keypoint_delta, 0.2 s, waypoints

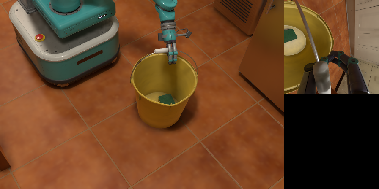R 162 1053 901, 13 64 -76, 11 -77 -63, 0, tips 0 -3 117, 10 4 120, -10 4 120. Camera 1417, 3 82 57, 100 -4 0

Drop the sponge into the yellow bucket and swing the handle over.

R502498488499504504501492494t500491505i500507504m500507504
